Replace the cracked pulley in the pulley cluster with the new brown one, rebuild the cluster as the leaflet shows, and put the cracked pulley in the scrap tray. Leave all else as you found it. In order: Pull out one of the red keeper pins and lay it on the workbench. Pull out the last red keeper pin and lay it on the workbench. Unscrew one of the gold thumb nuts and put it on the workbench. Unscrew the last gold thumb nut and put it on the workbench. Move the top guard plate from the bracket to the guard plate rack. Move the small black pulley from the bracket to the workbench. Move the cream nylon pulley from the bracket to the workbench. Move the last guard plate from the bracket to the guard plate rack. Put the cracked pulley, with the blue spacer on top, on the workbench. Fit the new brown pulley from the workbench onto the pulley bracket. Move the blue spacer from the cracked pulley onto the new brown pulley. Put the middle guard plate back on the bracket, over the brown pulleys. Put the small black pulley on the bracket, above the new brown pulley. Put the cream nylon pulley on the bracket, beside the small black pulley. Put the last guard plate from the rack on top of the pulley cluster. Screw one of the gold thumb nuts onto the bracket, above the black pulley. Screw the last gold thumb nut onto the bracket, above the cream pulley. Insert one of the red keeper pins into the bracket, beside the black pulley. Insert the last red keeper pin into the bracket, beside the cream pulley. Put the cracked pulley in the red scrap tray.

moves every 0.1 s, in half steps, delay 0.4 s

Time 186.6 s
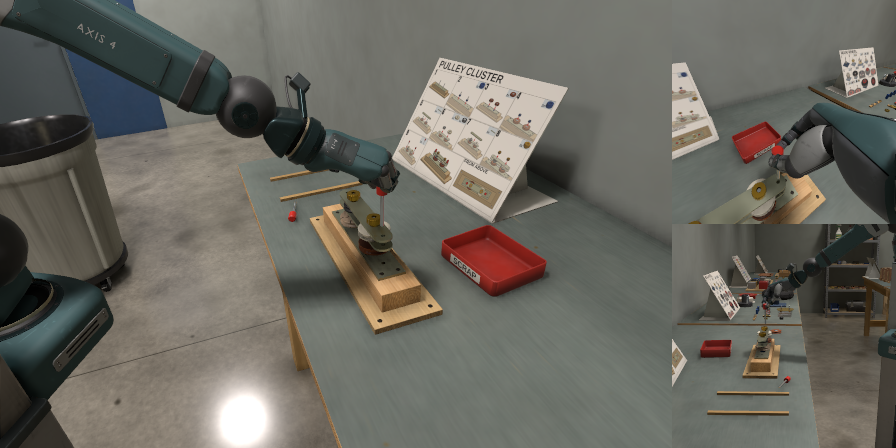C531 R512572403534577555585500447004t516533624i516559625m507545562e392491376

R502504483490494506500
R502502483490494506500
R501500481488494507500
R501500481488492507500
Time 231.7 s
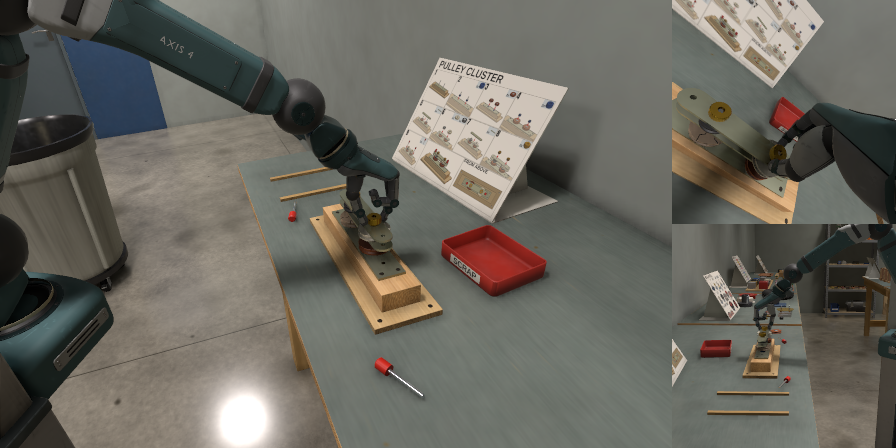C531 R510592414499600500597500525011t513528624i517564625m506544570e408497383

Ri501488497
Rt497503500i503497500
Rt496500500i503500500
Rt495499500i504502500
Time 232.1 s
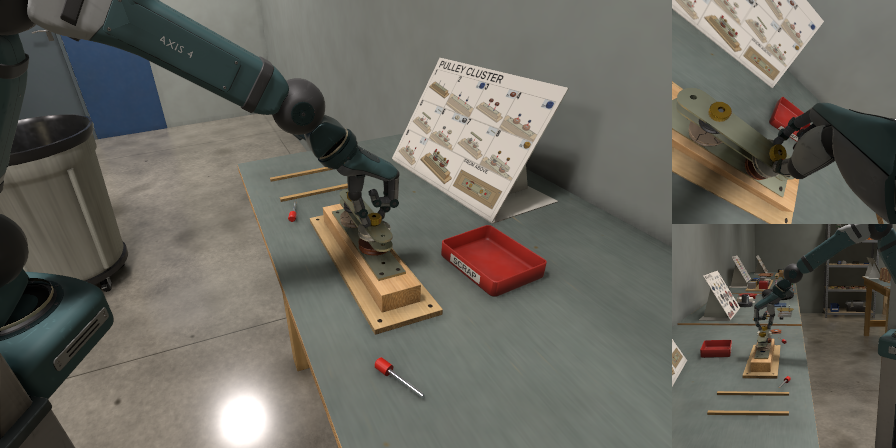C531 R509592413499600500597501525007t505531624i525561625m506544570e408497383

Rt498497500i502503500
Rt504494500i497506500
Rt511492500i490507500
Rt514493500i486506500
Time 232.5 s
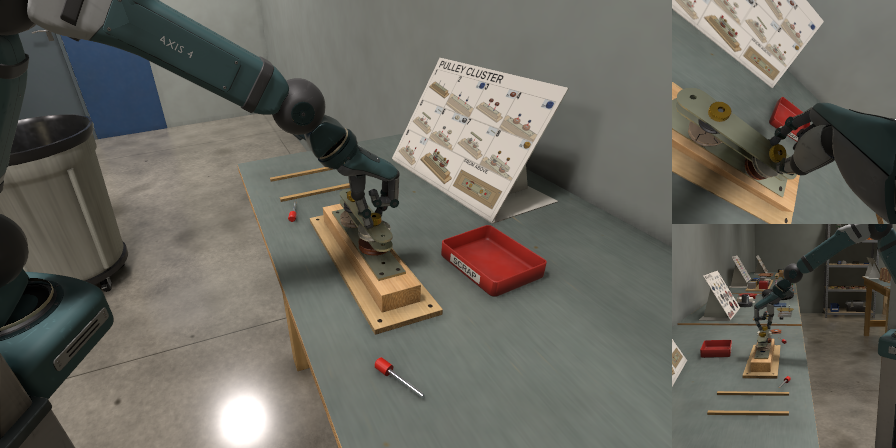C531 R510592413499600500597501525004t500533624i529559625m506544570e408497383

Rt512497500i489502500
Rt507503499i494496499
Rt503509498i498491498
Rt501512498i500488498
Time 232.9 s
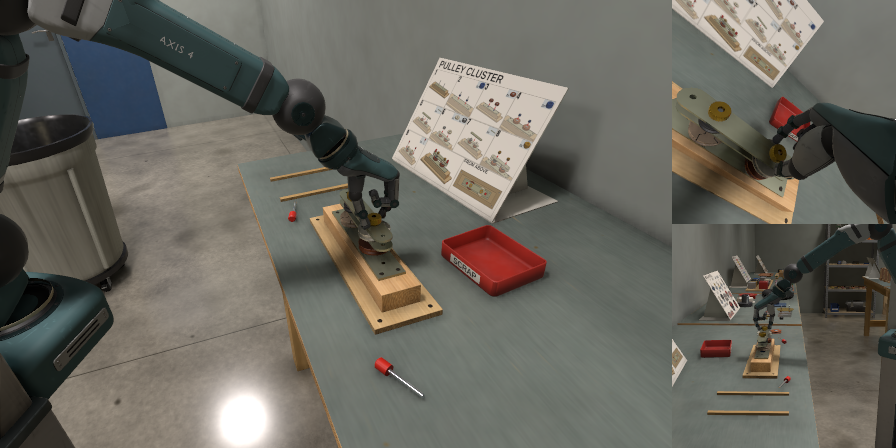C531 R510592413499600500597501525013t506527625i524566625m506544570e408497383

Rt499510498i502490498
Rt498510499
Rt497510498i503490497
Rt497511498i504489497
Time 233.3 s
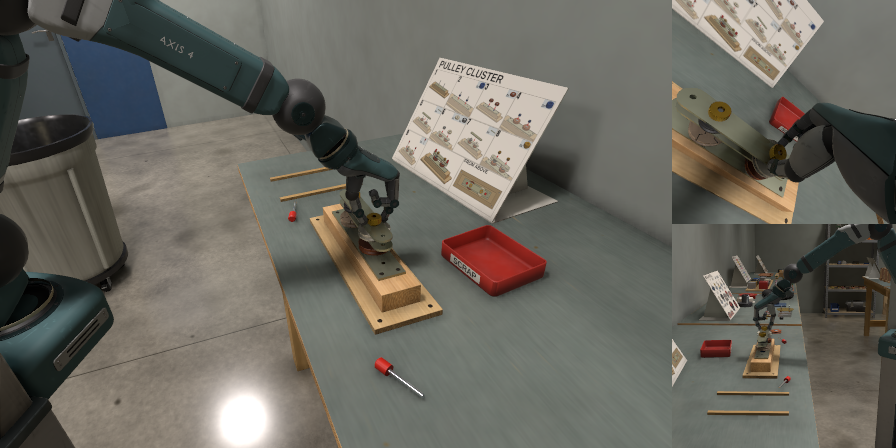C531 R510592413499600500597501525011t514528624i515564625m506544570e408497383

Rt496512498i505489497
Rt496513498i504488497
Rt497514498i503488497
Ri502487497
Rt500513498
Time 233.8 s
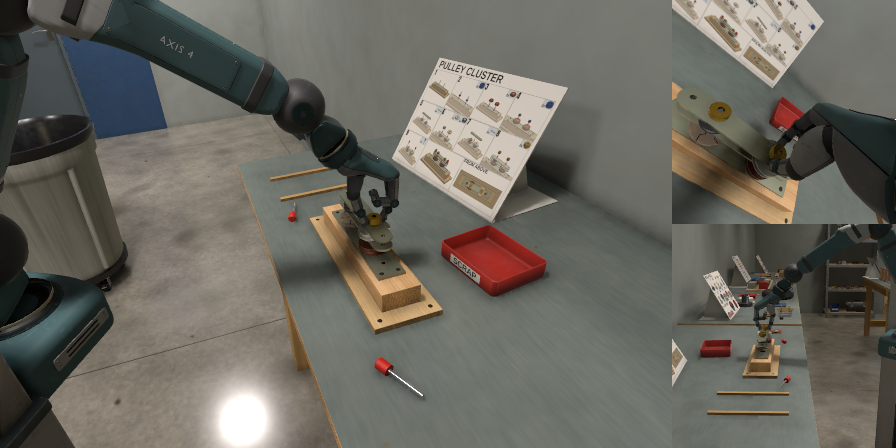C531 R510592413499600500597501525010t511529625i519563625m506544570e408497383

Rt496502500i503498500
Rt495499500i504501500
Rt496498500i503503500
Rt501495500i499505500
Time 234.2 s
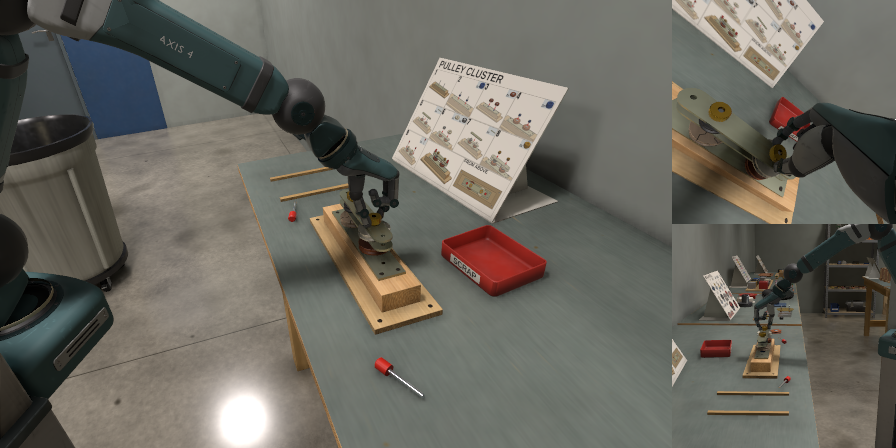C531 R509592414499600500597501525005t504532625i526560625m506544570e408497383

Rt508493500i492508500
Rt514492500i487507500
Rt513494500i487505500
Rt509500499i492499499
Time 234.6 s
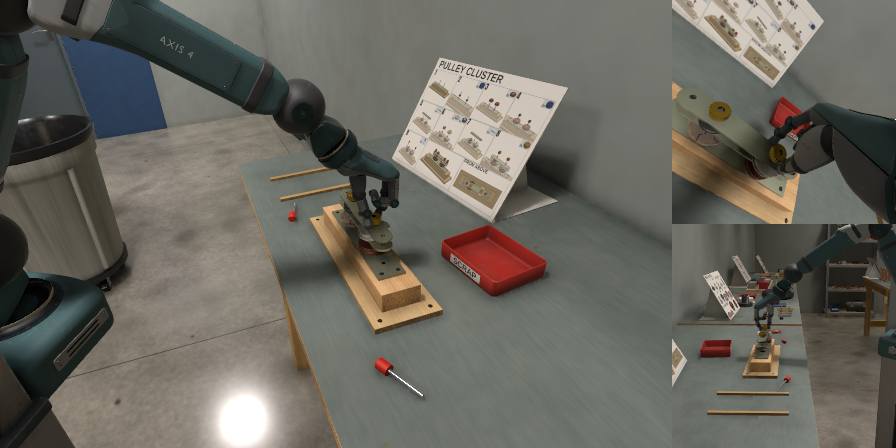C531 R510592413499600500597501525005t499532625i531560625m506544570e408497383

Rt504507499i497492499
Rt502512498i500488498
Rt499511498i501489498
Rt498510498i502490497
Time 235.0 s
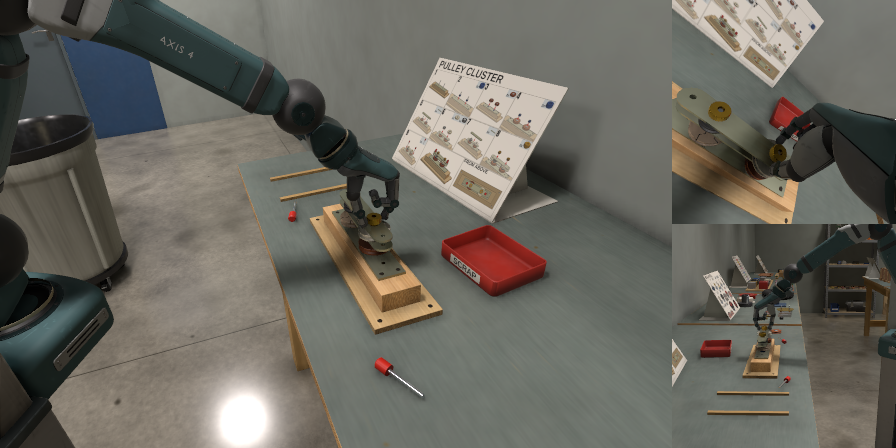C531 R510592413499600500597501525016t511525625i519568626m506544570e408497383

Rt497510498i503490497
Rt497511498i504490497
Rt497511498i505489497
Rt497512498i505489497
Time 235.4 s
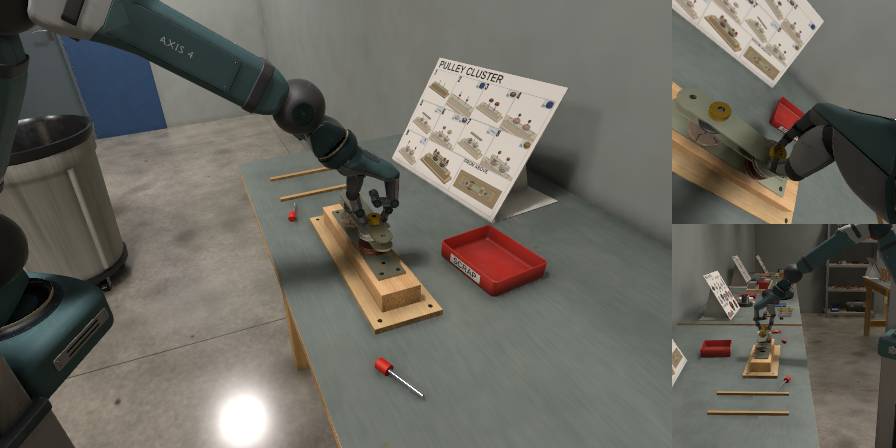C531 R510592413499600500597501525011t514528624i515564625m506544570e408497383

Rt497513498i504488497
Rt498513498i502488497
Rt499513498i500488497
Rt496503500i502497500
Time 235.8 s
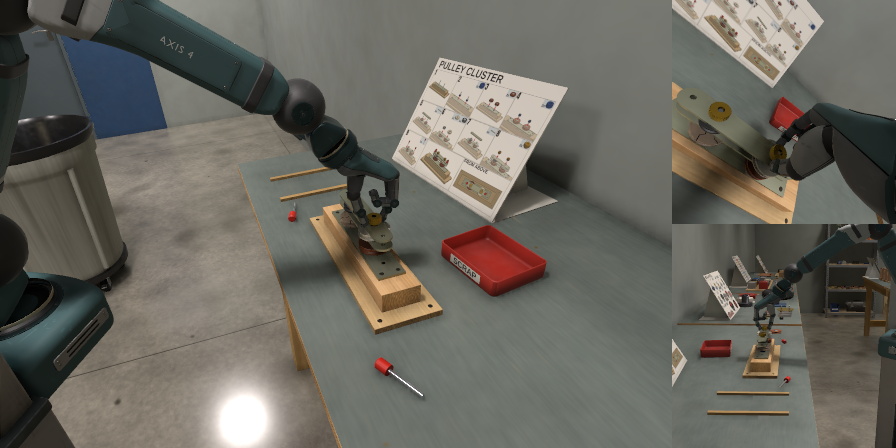C531 R510592413499600500597501525010t510529625i520563625m506544570e408497383

Rt496500500i504500500
Rt495499500i504502500
Rt499497500i501504500
Rt505493500i495507500
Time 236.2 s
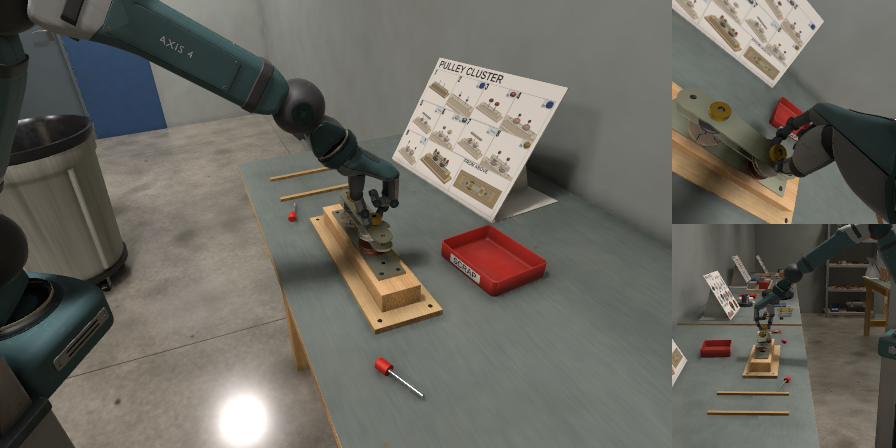C531 R509592413499600500597501525003t502533624i527559625m506544570e408497383

Rt512492500i488508500
Rt514493500i486506500
Rt511498500i490501500
Rt506504499i495495499
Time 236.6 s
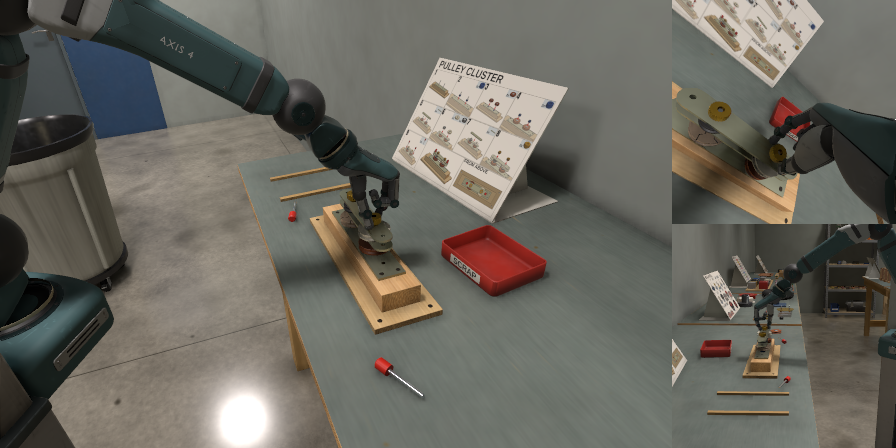C531 R510592413499600500597501525005t498532624i531561625m506544570e408497383

Rt503510498i500489498
Rt502512498i501488498
Rt499510498
Rt498510498i503490497
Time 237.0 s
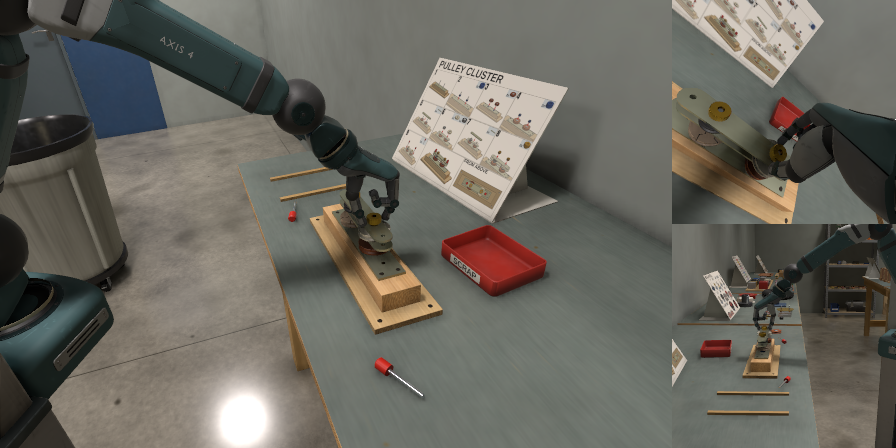C531 R510592413499600500597501525017t512525625i517568625m506544570e408497383

Rt497510498i504490497
Rt496511498i504489497
Rt496512498i504489497
Rt497513498i504488497
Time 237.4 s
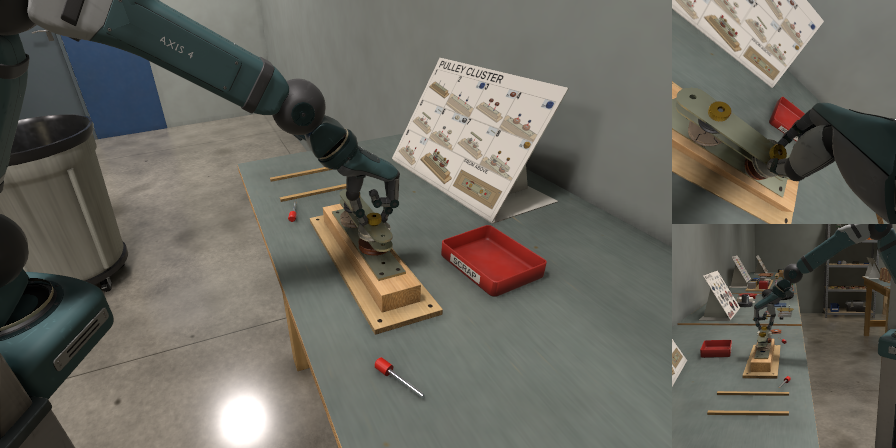C531 R510592413499600500597500525011t515528624i515564625m506544570e408497383

Rt498514498
Rt499513498i501488497
Ri500488497
Rt496501500i504498500
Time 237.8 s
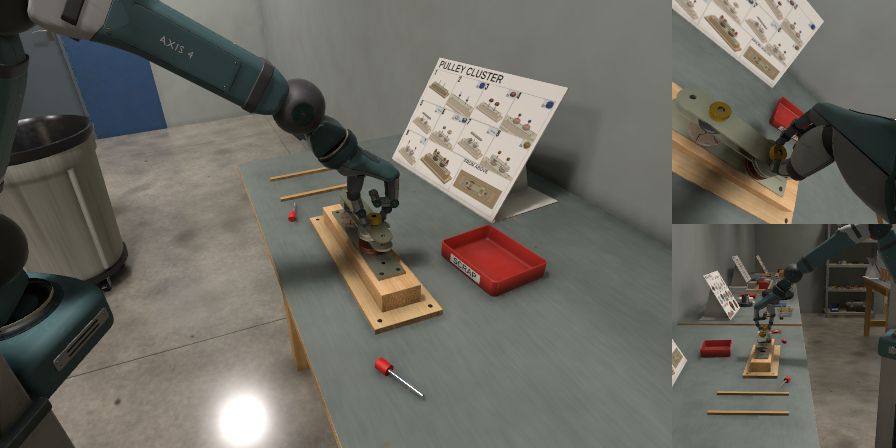C531 R510592413499600500597501525009t509529624i521563625m506544570e408497383

Rt495499500i505502500
Rt497497500i503503500
Rt502494500i498506500
Rt509492500i491508500
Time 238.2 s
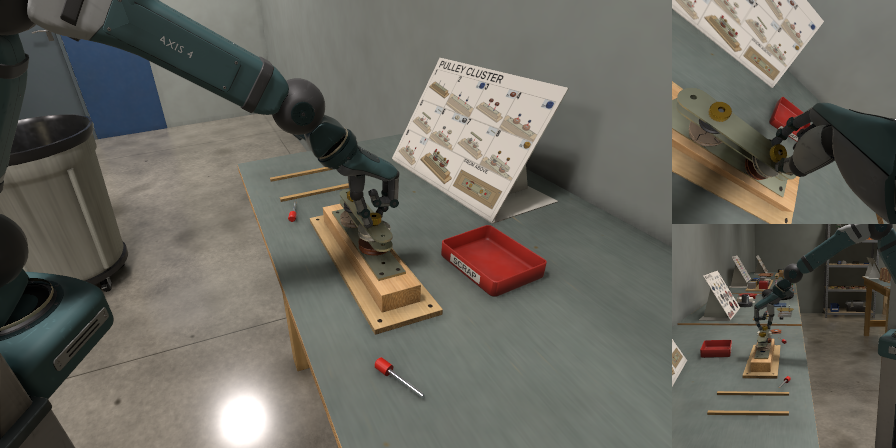C531 R509592414499600500597501525003t502534624i527559625m506544570e408497383

Rt514493500i486507500
Rt513496500i488503500
Rt508502499i493497499
Rt504508499i498491499
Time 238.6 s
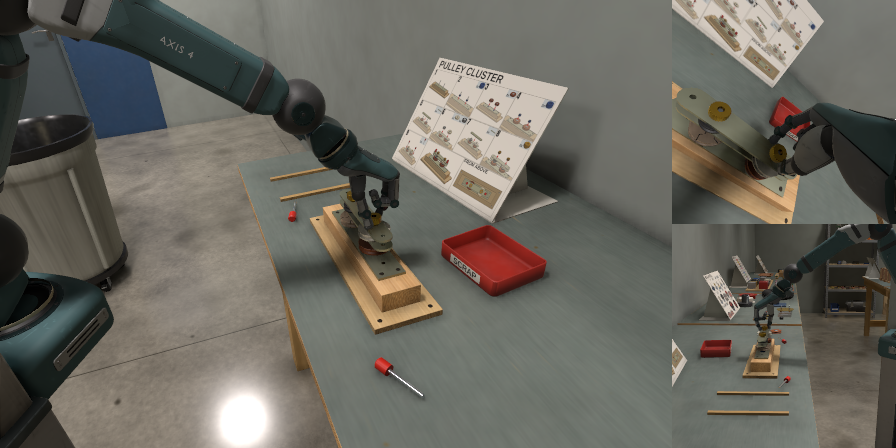C531 R510592413499600500597501525007t499531624i531562625m506544570e408497383

Rt501512498i500488498
Rt499511498i501489498
Rt498510498i502490497
Rt497510498i503490497
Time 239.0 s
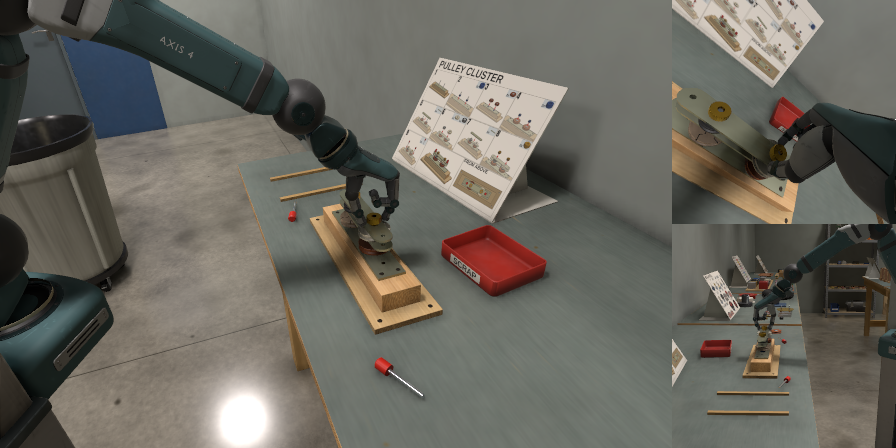C531 R510592413499600500597501525015t514525624i516567625m506544570e408497383

Rt497511498i504489497
Rt496512498i505489497
Rt496513498i505488497
Rt497514498i504487497
Rt499514498
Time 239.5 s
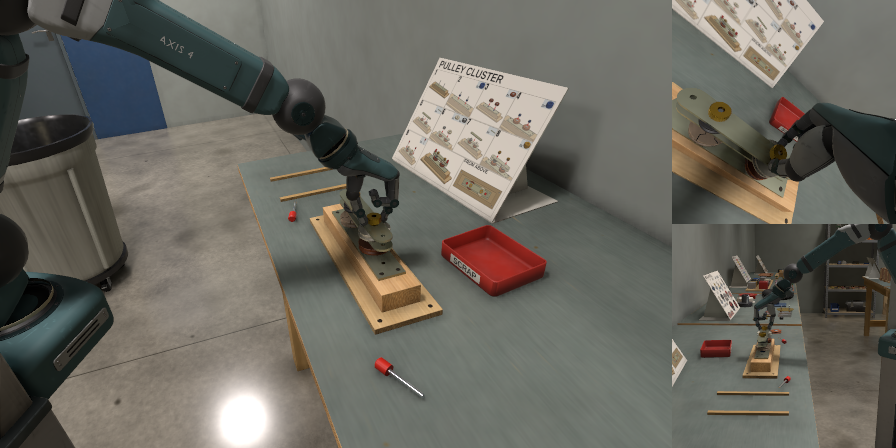C531 R510592414499600500597500525011t513528624i516564625m506544570e408497383

Ri500488497
Rt497502500i503498500
Rt495499500i504501500
Rt495498500i504502500
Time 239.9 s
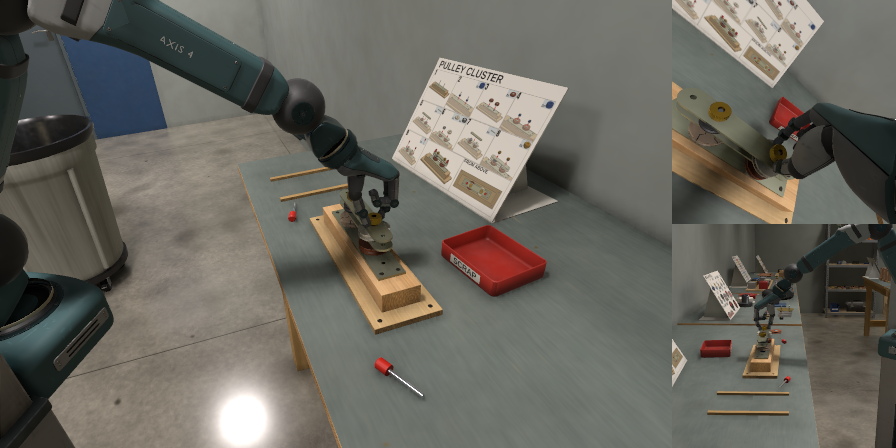C531 R510592413499600500597501525006t505531624i525561625m506544570e408497383

Rt500496500i500504500
Rt507493500i494507500
Rt513492500i487508500
Rt514494500i486506500
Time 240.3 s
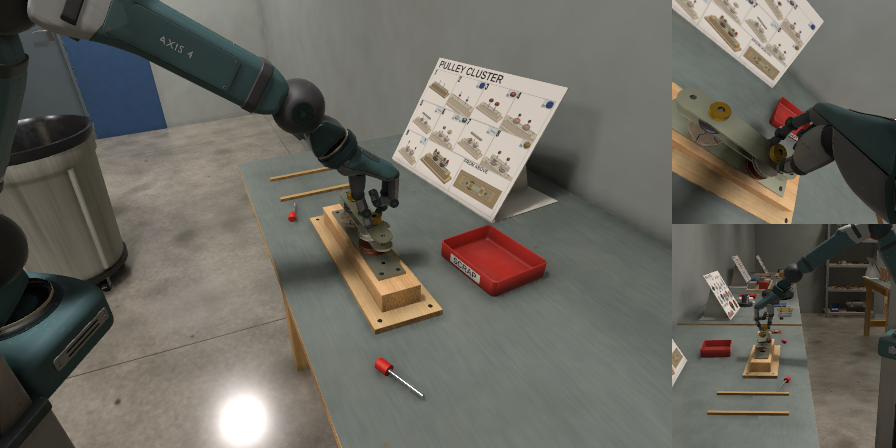C531 R510592413499600500597501525004t500533624i529559626m506544570e408497383

Rt510499499i491500499
Rt505506499i496493499
Rt502511498i500488498
Rt499511498i501488498
